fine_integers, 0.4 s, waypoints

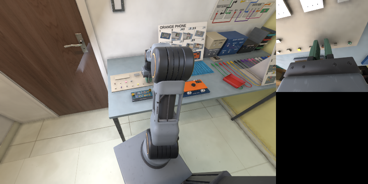R 453 -184 32, 1 0 -100, -24 -97 0, 16. Base. Head -27 51. Camera 8 131 545, 56 -29 -77, -46 -89 0
45268,-18411,3171,-31167,3818,-76,1606,0,0,0,-4778,8815

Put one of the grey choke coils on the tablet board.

45268,-18411,2771,-31166,3819,-67,706,23,1,4,-4758,8795
